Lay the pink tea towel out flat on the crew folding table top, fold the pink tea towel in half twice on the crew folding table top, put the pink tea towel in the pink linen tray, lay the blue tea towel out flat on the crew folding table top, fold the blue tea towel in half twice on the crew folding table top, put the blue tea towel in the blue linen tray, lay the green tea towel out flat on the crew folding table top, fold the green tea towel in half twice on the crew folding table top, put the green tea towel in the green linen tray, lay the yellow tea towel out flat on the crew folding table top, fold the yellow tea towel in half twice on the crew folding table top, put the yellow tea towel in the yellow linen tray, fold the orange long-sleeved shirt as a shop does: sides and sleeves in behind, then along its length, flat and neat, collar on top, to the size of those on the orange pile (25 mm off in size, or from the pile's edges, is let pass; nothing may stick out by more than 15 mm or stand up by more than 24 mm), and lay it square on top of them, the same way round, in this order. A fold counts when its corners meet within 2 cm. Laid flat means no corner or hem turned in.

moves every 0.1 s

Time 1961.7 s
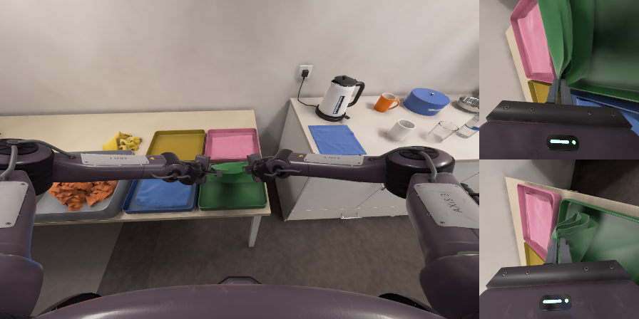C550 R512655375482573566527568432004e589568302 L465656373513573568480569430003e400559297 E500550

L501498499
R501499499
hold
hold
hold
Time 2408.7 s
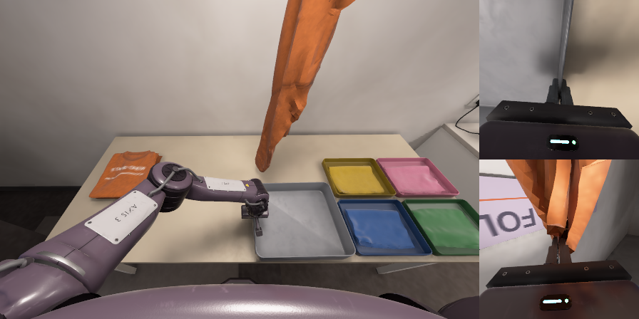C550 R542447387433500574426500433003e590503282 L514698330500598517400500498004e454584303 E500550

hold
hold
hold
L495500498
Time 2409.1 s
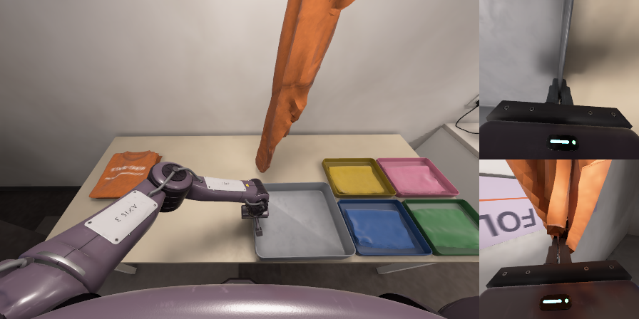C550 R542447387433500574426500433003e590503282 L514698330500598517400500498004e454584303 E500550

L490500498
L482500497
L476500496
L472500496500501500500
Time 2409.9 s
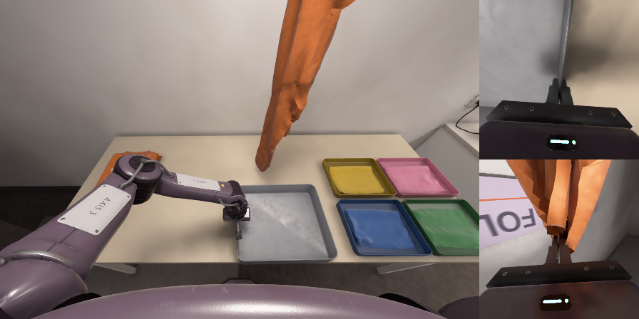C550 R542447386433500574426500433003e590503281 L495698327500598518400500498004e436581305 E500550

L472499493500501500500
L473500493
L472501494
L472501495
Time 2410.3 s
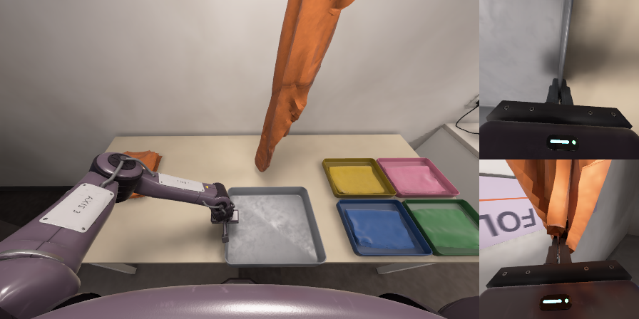C550 R543447386433500574426500433003e590503281 L483698325500598517400500499004e426578305 E500550

L471501496
L471501495e481500495
L471501493500500500500
L472500493
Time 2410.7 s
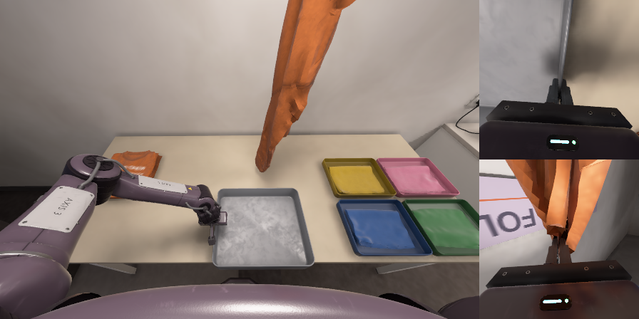C550 R543447386433500574426500433003e590503281 L470698322500598517400500500004e415577302 E500550

L471500495e482498493
L472500495e480501490
L472500494500500500500e481498491
L471499495
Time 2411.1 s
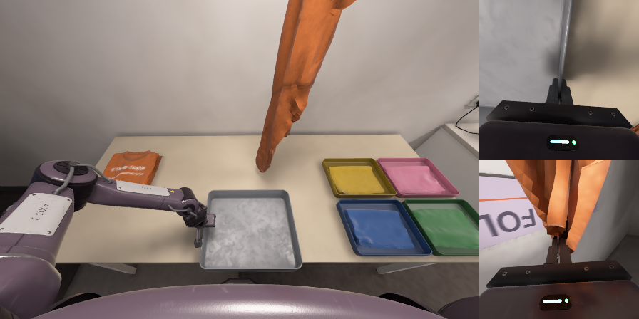C550 R543447386433500574426500433003e591503281 L458698320500598517400500500004e404576298 E500550

L470499496e483496491
L470500497e481499488
L471501497e484498489
L471502497e487496491
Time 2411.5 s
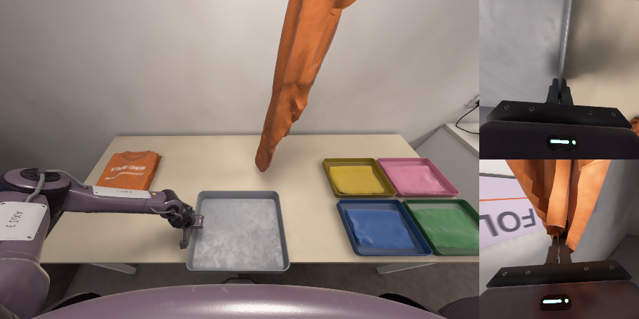C550 R543447386433500574426500433003e591503281 L446697320500598517400500500004e394575291 E500550

L471502497e487497489
L472501496500500500500e485499486
L471501497
L471501497
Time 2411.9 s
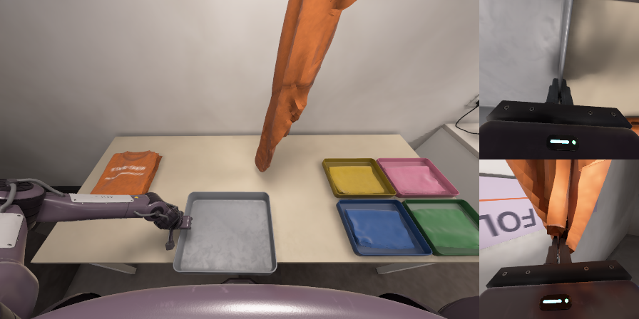C550 R543447386433500574426500433003e591503281 L435698319500599517400500501004e387573285 E500550

L470501497
L471501497
L471501497
L472501497e490499487
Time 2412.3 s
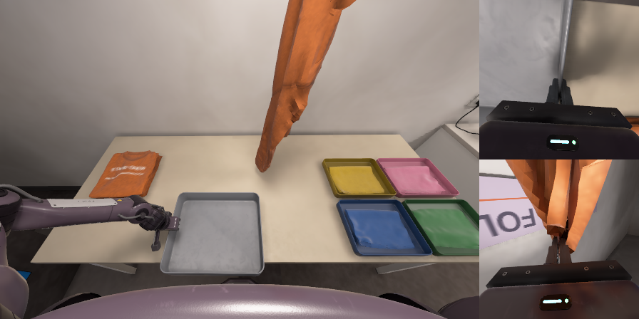C550 R543447386433500574426500433003e591503281 L421698318500599517400500501004e381571279 E500550

L474502497
L481502497
L488501498
hold
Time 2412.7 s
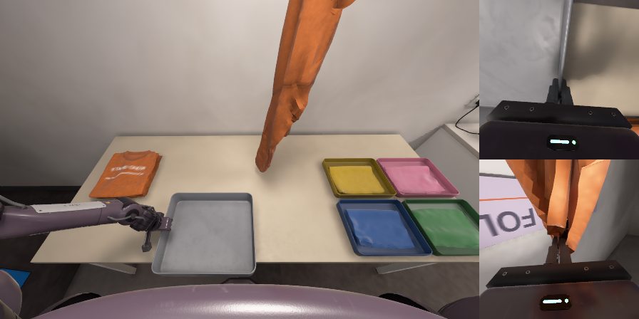C550 R543447387433500574426500433003e591503282 L414698317500599517400500500004e378570275 E500550

hold
L499501500
hold
hold
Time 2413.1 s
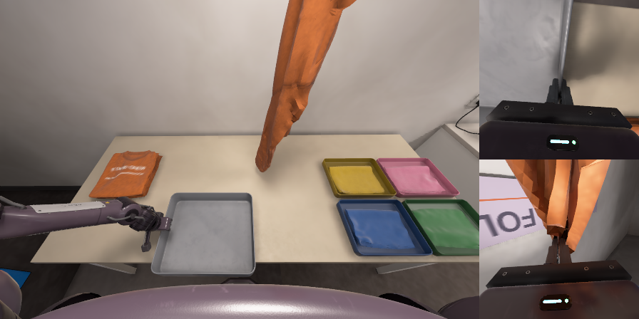C550 R543447387433500574426500433003e591503281 L414698317500599517400500500004e378570274 E500550

hold
L500502500
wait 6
B498505500
B494517500
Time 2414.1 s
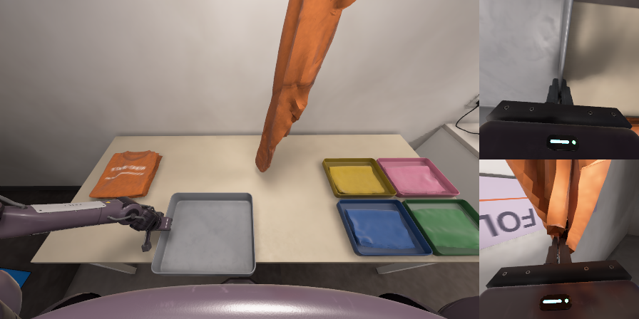C550 R543447387433500574426500433003e590503281 L414698317500599517400500500004e378570274 E500550

B488532499
B485542500
B484544501
B485540501
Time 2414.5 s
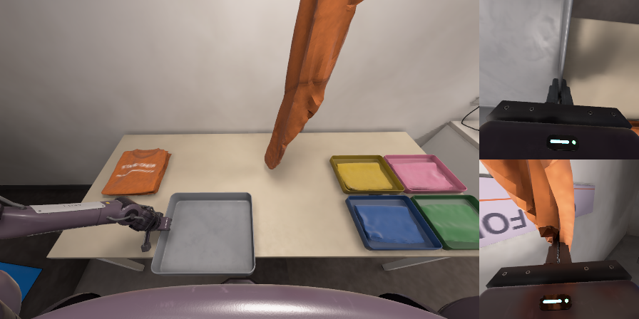C550 R541446386433500574426501433003e590502282 L414698318500599517400500500004e378570275 E500550

B489529500
B495514499
hold
hold
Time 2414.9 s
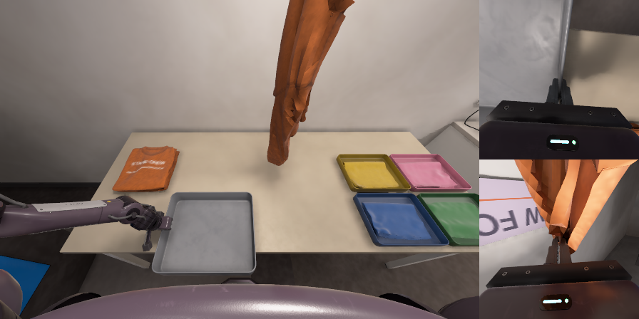C550 R545447387433500574426500433003e593503282 L416698318500599517400500500004e380570276 E500550

hold
hold
hold
hold
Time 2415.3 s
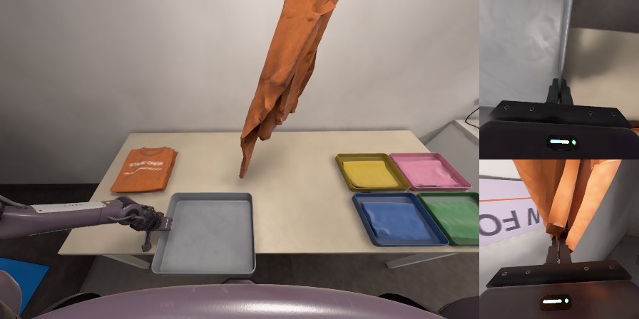C550 R542447386433500574426500433003e590503282 L414698317500599517400500500004e378570275 E500550

hold
hold
hold
R498500497 L499501499
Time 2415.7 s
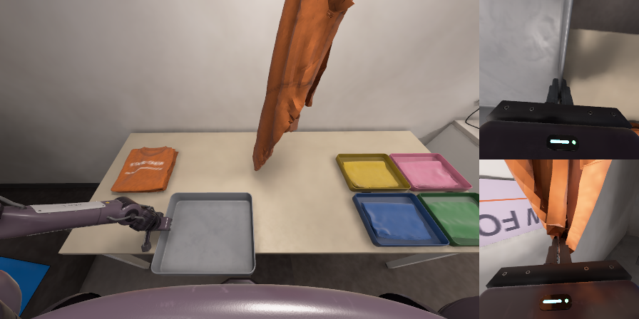C550 R543447387433500574426500433003e591503281 L414698317500599517400500500004e378570274 E500550

hold
hold
hold
hold
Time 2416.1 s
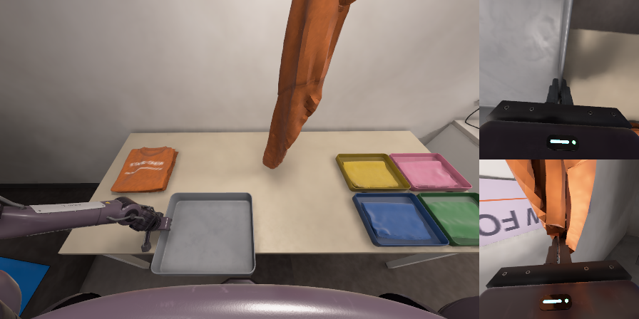C550 R543447386433500574426500433003e591503281 L414698317500599517400500500004e378570274 E500550

hold
hold
hold
hold
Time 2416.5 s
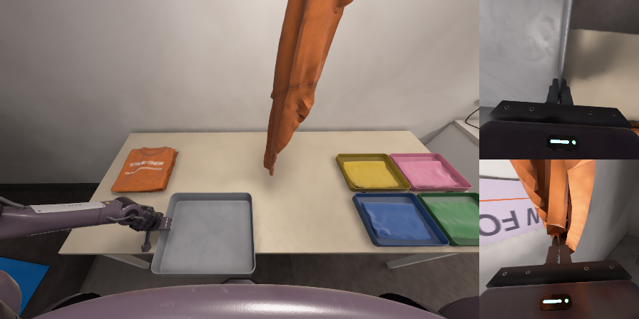C550 R543447386433500574426500433003e591503281 L414698317500599517400500500004e378570274 E500550

hold
hold
hold
hold
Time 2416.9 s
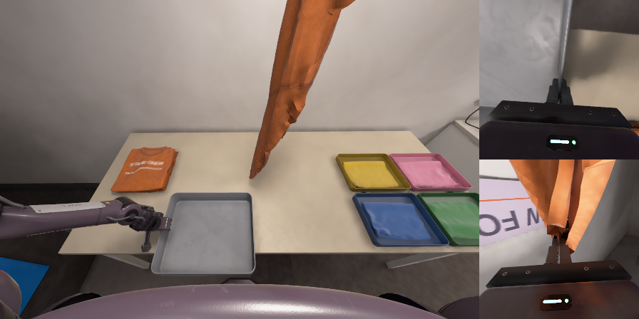C550 R543447386433500574426500433003e591503281 L414698317500599517400500500004e378570274 E500550

hold
hold
hold
hold
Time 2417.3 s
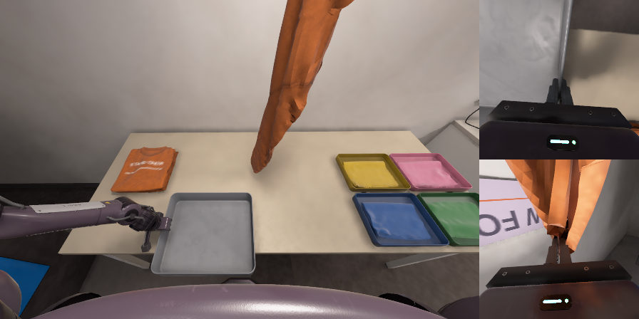C550 R543447386433500574426500433003e591503281 L414698317500599517400500500004e378570274 E500550

hold
hold
hold
hold
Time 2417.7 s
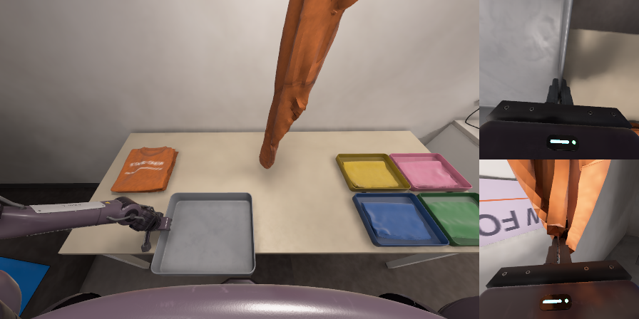C550 R543447386433500574426500433003e591503281 L414698317500599517400500500004e378570274 E500550

hold
hold
hold
hold
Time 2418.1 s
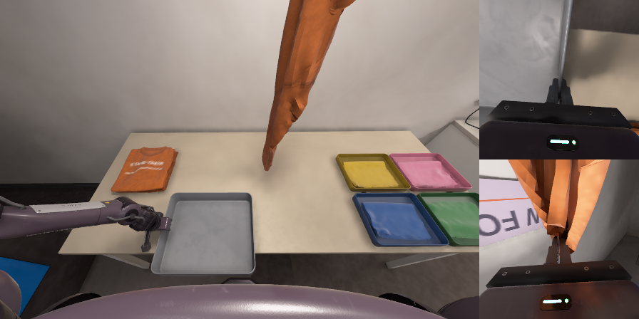C550 R543447386433500574426500433003e591503281 L414698317500599517400500500004e378570274 E500550

hold
hold
hold
hold
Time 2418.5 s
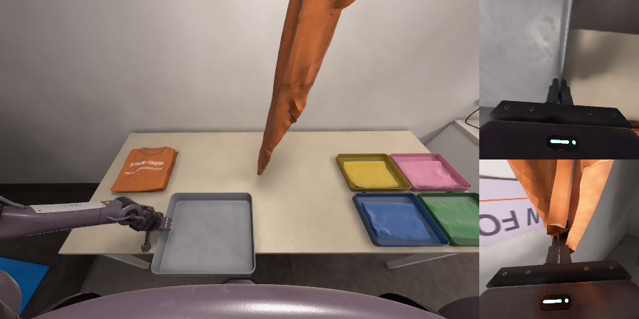C550 R543447386433500574426500433003e591503281 L414698317500599517400500500004e378570274 E500550

hold
hold
hold
hold
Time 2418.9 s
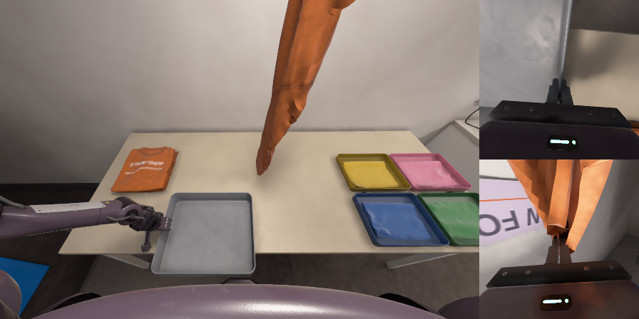C550 R543447386433500574426500433003e591503281 L414698317500599517400500500004e378570274 E500550

hold
hold
hold
hold
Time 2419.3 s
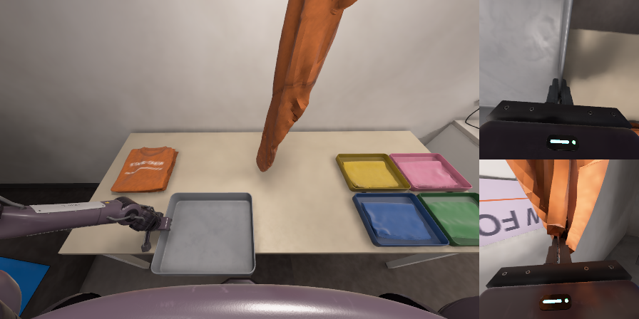C550 R543447386433500574426500433003e591503281 L414698317500599517400500500004e378570274 E500550

B500503500
B500509500
B500517500
B500525500
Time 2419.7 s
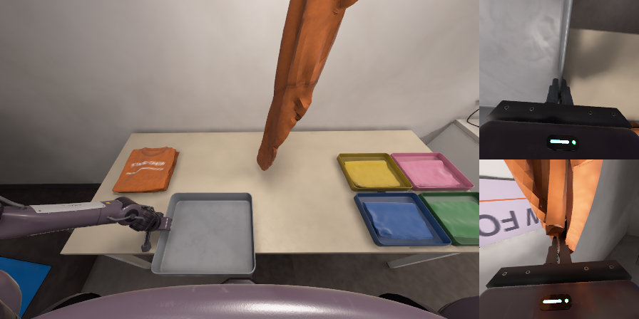C550 R543447386433500574426500433003e588503281 L414697317500599517400500500004e375570274 E500550

B500532500
B500539500
B500548501
B500552501
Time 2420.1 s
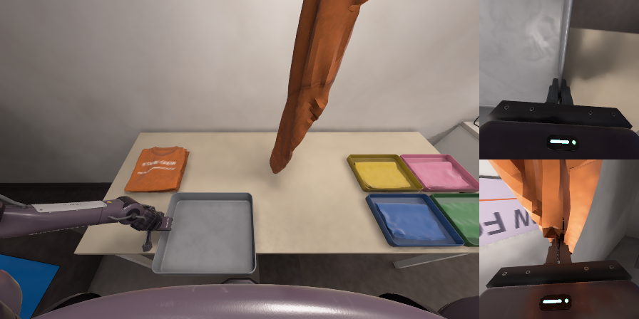C550 R544447386433500574426501433003e596504281 L417698317500599517400500500004e382570275 E500550

B500553500
B500555499
B500557499
B500560500
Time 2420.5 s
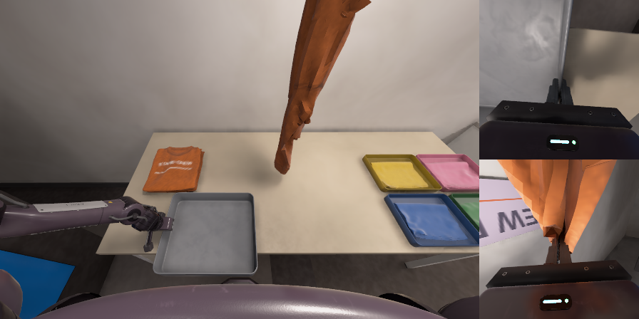C550 R547447386433500574426500433003e596504280 L418698317500599517400500500004e382570275 E500550

B500561500
B500562500
B500561500
B500558500
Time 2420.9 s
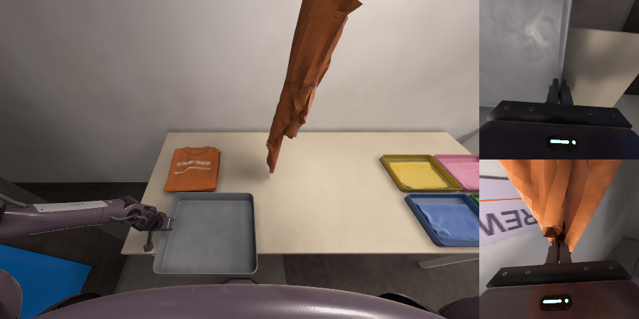C550 R547447386433500574426500433003e597504280 L418698317500599517400500500004e383570275 E500550

B500555500
B500552499
B500547499
B500541500
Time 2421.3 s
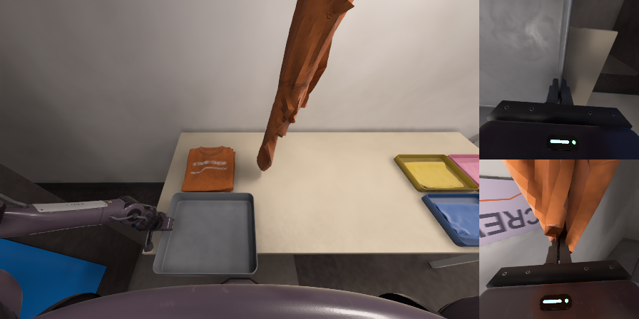C550 R547447386433500574426500433003e595504280 L418698317500599517400500500004e381570275 E500550

B500535501
B500528500
B500521500
B500514500
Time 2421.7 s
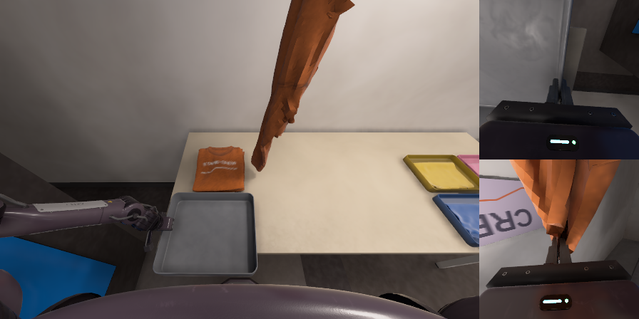C550 R547447386433500574426500433003e598504281 L419698317500599517400500500004e384570275 E500550

B500506500
hold
hold
L502500499
